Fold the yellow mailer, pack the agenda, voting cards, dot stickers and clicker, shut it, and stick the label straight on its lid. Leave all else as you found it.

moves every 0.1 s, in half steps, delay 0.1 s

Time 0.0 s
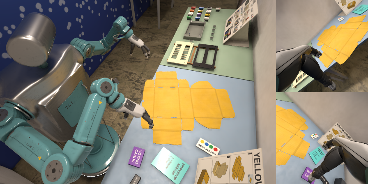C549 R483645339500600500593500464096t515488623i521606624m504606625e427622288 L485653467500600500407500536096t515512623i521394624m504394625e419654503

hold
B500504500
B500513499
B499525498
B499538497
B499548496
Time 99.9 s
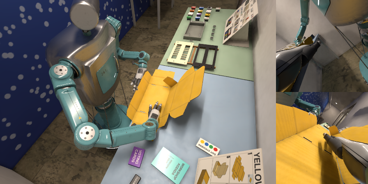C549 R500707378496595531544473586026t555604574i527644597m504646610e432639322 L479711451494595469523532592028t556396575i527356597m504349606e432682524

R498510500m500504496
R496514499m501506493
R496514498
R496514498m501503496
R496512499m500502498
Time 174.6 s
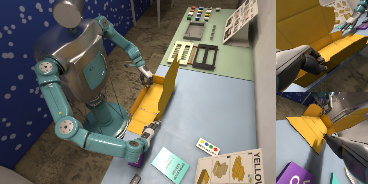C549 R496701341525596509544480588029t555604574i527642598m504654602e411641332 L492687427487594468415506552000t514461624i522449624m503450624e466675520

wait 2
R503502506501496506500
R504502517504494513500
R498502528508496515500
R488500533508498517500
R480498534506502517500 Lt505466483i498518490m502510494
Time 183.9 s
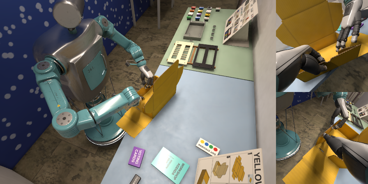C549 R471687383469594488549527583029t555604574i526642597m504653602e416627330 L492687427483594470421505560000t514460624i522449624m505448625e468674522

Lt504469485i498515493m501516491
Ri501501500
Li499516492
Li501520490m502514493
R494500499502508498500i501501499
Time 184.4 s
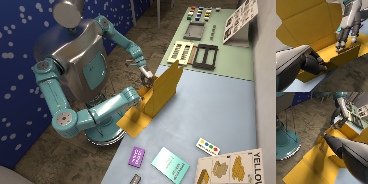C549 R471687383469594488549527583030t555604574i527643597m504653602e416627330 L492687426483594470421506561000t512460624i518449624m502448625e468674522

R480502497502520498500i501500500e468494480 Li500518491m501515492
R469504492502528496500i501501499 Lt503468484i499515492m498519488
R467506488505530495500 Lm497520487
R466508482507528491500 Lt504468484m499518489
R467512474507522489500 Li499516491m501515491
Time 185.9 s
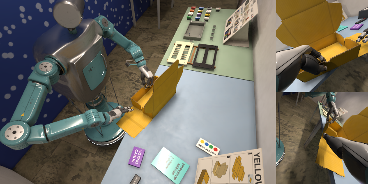C549 R445696369502599510577492563031t555604574i527645595m504653602e364624320 L492687427483594470421505561000t514460624i525450624m504448625e468674522

R455532476505488472500
R462532483505488476500 Li496511495
R467532488504488480500 Li497513494
R475528491504492484500 Lt507469485i497514493
R482522496503494488500
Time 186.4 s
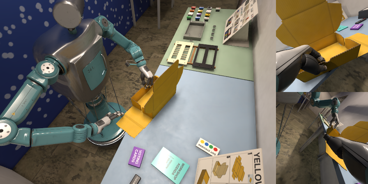C549 R435703365520597516568475569031t555604574i527645595m504653602e356622322 L492687427483594470421505561000t513460624i523449625m504448625e468674522

R488516497503494490500 Li496512494
R490514499503494492500
R490516499503496492500 Li497513493
R490516499503496492500e491514505 Li498515493
R490522497503494490500
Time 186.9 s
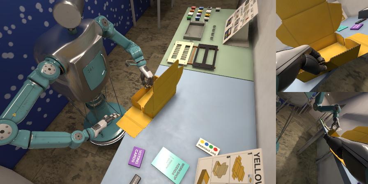C549 R432708364528594520562467571031t555604574i527645595m504653602e355623323 L492687426483594470421505561000t513460624i521449624m504448625e468674522

R489544493503494490500 Lt508469484i499516492
R495560489505494489500 Li500519490
R504564486505494491500e495578522
R515558480503496492500 Li500517491
R530540470501498496500e509564521 Li498515493
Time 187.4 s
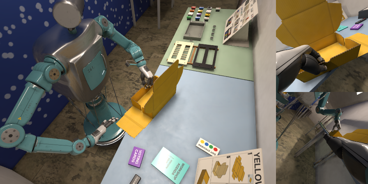C549 R431721362536590526554458573031t555604574i527645595m504653602e354639327 L492687427483594470421505561000t514460624i522449624m504448625e468674522

R541520463
R537510466e516540514 Li498514493
R529502475 Li497513494
R514492488500500500500
R505478493e492494499
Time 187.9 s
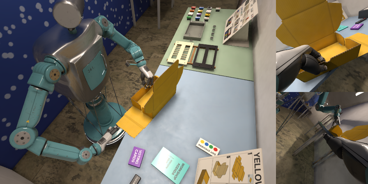C549 R439725355537589526553457573031t555604574i527645595m504653602e357648330 L492687427483594470421505561000t514460624i523449624m504448625e468674522

R501464494 Li496511494m502516490
R499454496500500502500
R502450496499502504500
R504452501499502504500m501500501 Lt508469484i497514493m503515491
R508450503499500504500
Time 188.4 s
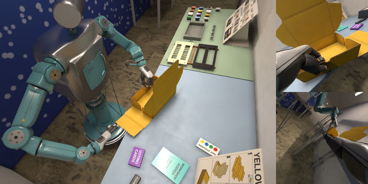C549 R439714353535590525554458573031t555604574i527645595m504653602e354639327 L492687427483594470421505561000t514460624i522449624m502448625e468674522

R512450503 Li499517492m503514492
R515450506501500504500m500501499 Lt509469485i502520490m504514493
R517452508501502504500m499501499
R513460508499502504500m499503496 Li500517491m503514492
R509472507 Li499516492m504513493
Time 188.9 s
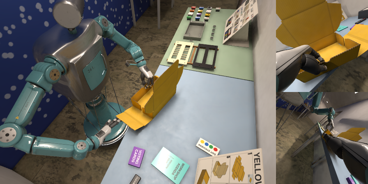C549 R442701355532591525556460573030t555604574i527645595m505652604e354631324 L492687426483594470421506561000t514460624i520449624m501448625e468674522

Rm498503495
R504496501m498502497 Li499516492m501518489
Li497513494
Rm499501499
R502498500 Li498516492m501518489
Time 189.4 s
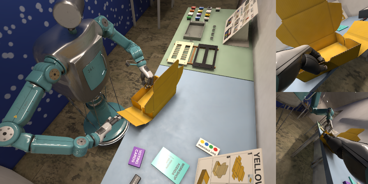C549 R443698355532592525556461573030t555604574i527645595m504653602e354630324 L492687427483594470421505561000t515460624i521449624m505448625e468674522

R508490503500500502500
R513478508499500504500 Li497514493
R521466513499498506500m499502498 Li496512494m502517490
R526456515497498508500 Li498514493
R530454520497500510500m499502497 Lt508470485i501519490m502516491
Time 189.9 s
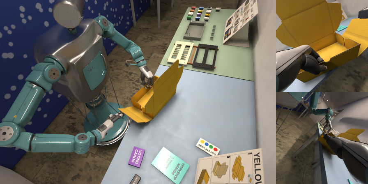C549 R446693357529593524557463574030t555604574i527645595m504653603e355630324 L492687426483594470421505561000t514460624i519449624m503448625e468674522

R531458524497500510500 L498512502502500502500i498515493
R533462526497500508500 Lt506469484i495509495m502516490
R533466528497502508500m500502498 L498512500i498515493m502517490
R534470531499502508500m500502498 L500512500504500502500t507470485i500519491
R536474533499500508500m500502498 L500512500503500504500i499518491
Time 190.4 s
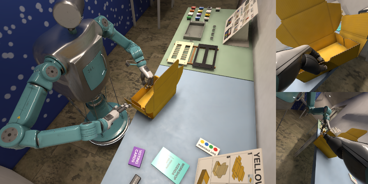C549 R454683364521596520560471575031t555604574i527645595m504654601e362632323 L492687427483594470421505561000t515460624i520448624m503448625e468674522

R538478535497500508500m500501500 L500512498505498505500m503516491
R536482535497500508500 L500512498505498505500i498514493
R528490530 L500512498505500507500i497512494m503515491
R522496521m500501499 L500512498
Rm500501499
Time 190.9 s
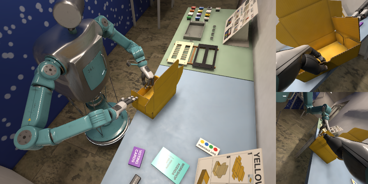C549 R463678372515597519561476575031t555604574i527645595m504654601e375640323 L493687426479594473421501561000t515461624i521449624m502448625e470673520

R504500502 L500512498t506469485i498514493
Li499515492
Li500517491
Rt501500500
Rt513490505i498494506m500499501 Li499515493
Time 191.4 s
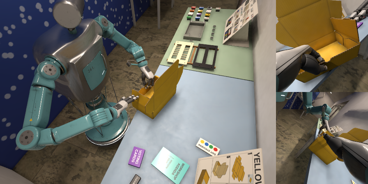C549 R463678373516597519561475575031t555604574i527645595m504654601e375640323 L493687426479594473421500562000t515461624i521450624m503448625e470673520

Rt523465522i497484516m500485512
Rt512435540i495470524m500472520
Rt476413545i496469521m500465518 Lt505469484i498514493
Rt445416530i497478513m500469512
Rt449448513i499488506m500479506 Li498513494
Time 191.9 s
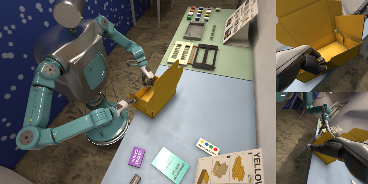C549 R463678373516597519561475575073t562530620i522614621m504622622e375640323 L493687426479594473421500561000t515461624i523450624m503448625e470673520

Rt470471499i499495502m500486503 Li497511494
Rt488488497m500491501
Rt492494498m500494500
Lt505469485i498513494
Rm500500499 Li498514493m503516491
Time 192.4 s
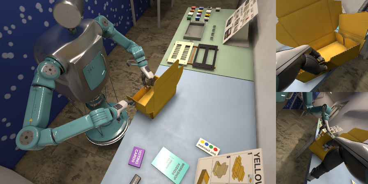C549 R463678373516597519561475575096t516488623i521606624m504601626e375640323 L493687426479594473421500562000t515460624i522449624m503448625e470673520

R502500500t499501500i500495501m500498499
R503498504502502498500t500507501i500489501m500494499
R507494509506502497500t500511501i500485501m500489500 Li500517492
R512490514511502493500t500515501i500487500m500494500
R518484518514502488500t500512500i500495500m500495500
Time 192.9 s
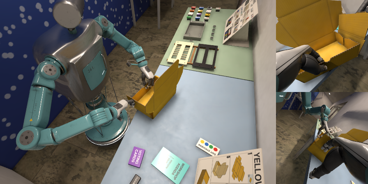C549 R464677374518596522561472574081t516497624i521593625m504592625e375641324 L493687426479594473421500562000t514461624i519449624m503448625e470673520

R520482521516502486500t500505500i500497500m500496500
R519482523516502486500t500502500i500498500m500499500
R519484525516502488500t500507500i500493500m500497500e505512505 Lt505469485i499515492
R521484525516502488500t500514500i500490500m500496500
R522490521516500486500t499500500i500501500m499500500 Li498513493m502516490
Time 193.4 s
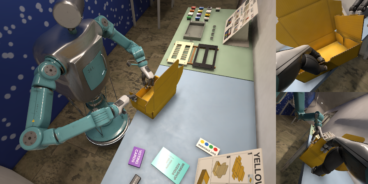C549 R470672381530589535558454567058t516511624i521583625m505585625e376645325 L493687426479594473421500561000t515461624i525450624m503449625e470673520

R520496519516500486500 Li496508497
R520500519516500488500t500493500m500504500 Li497510496m502516490
R524504519513500490500m500503500 Li500516492m501518489
R528508520509500491500 Li498515492
R529512522505500495500i500502500m500500501 Li498513493m502517489
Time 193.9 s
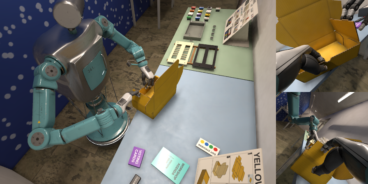C549 R476671387539580546552440561065t515507625i521586625m504588625e378653329 L493687426479594473421500561000t515461624i522449624m504448625e470673520

R530518520m500499500
R530522516i500503500 Li497511495
R529528510
R527532507m500501500 Lm502516490
R526534503498502502500 Li498514493
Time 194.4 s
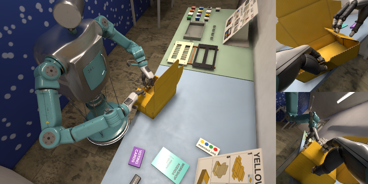C549 R483677391540579547551438560066t515507625i521588625m504587625e385658334 L493687426479594473421500561000t515460624i521449624m503448625e470673520

R522534501495502505500i500499500
R518532500491500509500 Lm501518489
R512528502486500512500e525484493
R508520499484500512500
R504512499484500514500m500499501
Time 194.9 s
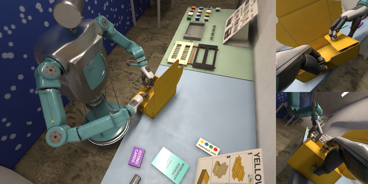C549 R487684391535584541555447564067t515507625i521588625m504588625e390658335 L493687426479594473421500561000t515461624i522449624m505448625e470673520

R500508498484500514500
R500506498482502514500
R498506498482502514500
R500506498484500514500m499499500
R501506496484500514500i500499500
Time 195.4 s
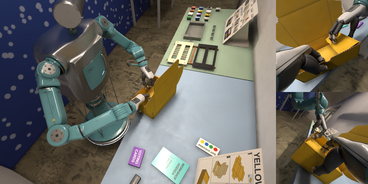C549 R486686390523594526561465571067t515507625i521588625m504588626e397652332 L493687426479594473421500561000t515460624i522449624m505448625e470673520

R499506496484500514500
R498506498486500512500m500498500
R498506498491500509500
R500504498493500505500m500497499 Li498513494m501518489
Rm500497499
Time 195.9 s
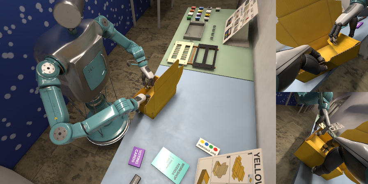C549 R486687389514598516564479574067t515506625i521588625m504589626e401650332 L493687426479594473421500561000t515461624i522449624m504448625e470673520

hold
Ri500498500
Rt500501500i500499500m501499500 Li497512494
R501506496498500504500t500504500
R501508494493500507500m501500500
R501510494491500509500t500504500 Li499514493
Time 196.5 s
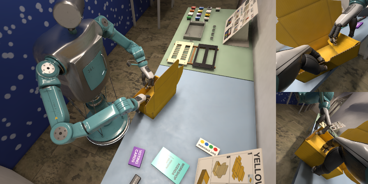C549 R486688388512598514564482575064t515509625i521588625m505588625e402649332 L493687426479594473421500561000t515460624i520449624m504448625e470673520

R501512492489500509500t500504500i500499500
R501512492489500509500t500504500m499500500
R501512492489500511500t500504500 Lt503469485i496508497
R501510494489500511500t500503500 Li495506498
R499510496489500511500t500503500 Li495508497
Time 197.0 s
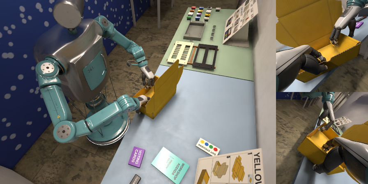C549 R485690387503600504565495576060t516514625i521588625m504589625e406648333 L493687426479594473421500561000t515460624i523449625m504448625e470673520

R499508496491500507500t499503499 Li497512494
R500504498t499503499 Li498514493
Rt500503500
Li496511495
Rt500502500 Li494506497
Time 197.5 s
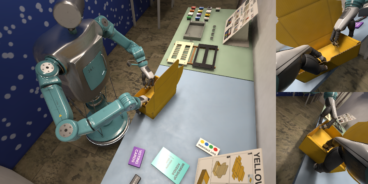C549 R485691386500600500565500576055t515518624i521588625m504589625e408647334 L493687426479594473421500561000t516461624i525450624m504449625e470673520

Rt500502500 Li495508496
Rt500502500 Lt505469485i498514493
Rt500502500
Rt500502500
Lt504469485i496511495
Rt500502500
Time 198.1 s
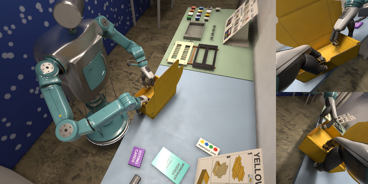C549 R485691386500600500565499576053t515521624i521588625m504589625e408647334 L493687426479594473421500561000t515461624i524449624m504448625e470673520

hold
Li498514493
Rt500502500 Li499515492
Li500517491
Li501518491
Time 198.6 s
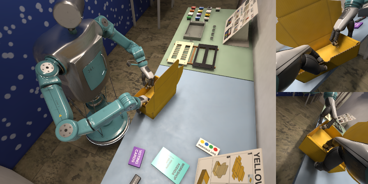C549 R485691386500600500565499576051t516523624i521588625m504589625e408647334 L493687426479594473421501562000t515461624i518449624m504448625e470673520

Rt499501500 Li500516492
Rt499501500 Li499514494
Rt500501500 Li498512494
Rt500502500 Li497511495
Li495508496
